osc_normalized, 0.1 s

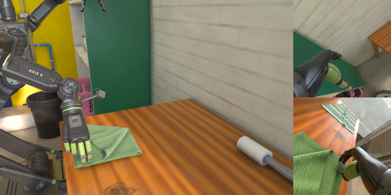R 236 -701 26, 0 0 -100, 1 -100 0, 29, tips 15 25 124, 24 69 125, 6 68 125, -10 40 65, -21 39 60. L 424 -41 461, 0 0 -100, -100 0 0, 96, tips 15 12 123, 21 -106 124, 4 -106 125, -13 -107 122, -28 -104 102. Camera 192 -1369 469, 34 87 -36, 93 -37 -2

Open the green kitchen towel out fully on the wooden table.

[0.000, 0.000, 0.000, 0.000, 0.000, 0.000, 0.61, 0.000, 0.000, 0.000, 0.000, 0.000, 0.000, 0.000, 0.000, 0.000, 0.000, 0.000, 0.000, 0.000, 0.000, 0.000, 0.000, 0.000, 0.000, 0.000, 0.000, 0.000, -1.00, 0.000, 0.000, 0.000, 0.000, 0.000, 0.000, 0.000, 0.000, 0.000, 0.000, 0.000, 0.000, 0.000, 0.000, 0.000]
